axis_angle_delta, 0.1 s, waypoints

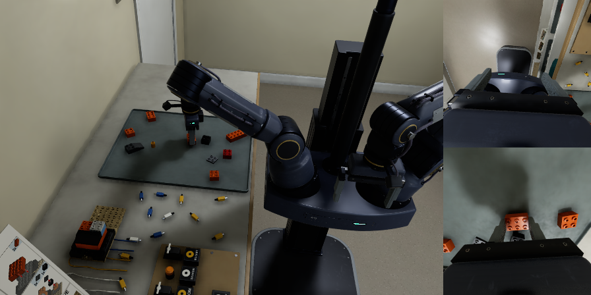R -150 -524 30, 0 0 -100, -96 -28 0, 47. L 308 -21 264, 0 0 -100, 0 -100 0, 110. Base. Camera 945 -304 906, -77 -7 -64, -12 99 4

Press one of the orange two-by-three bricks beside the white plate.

right position: 2.8 -1.3 3.9; rotation: 0.06 -0.52 -0.85 0.7; gripper: 3.7
left position: 0.0 0.0 0.0; rotation: -0.86 -0.50 -0.10 0.1
base: 0.0 0.1 0.0
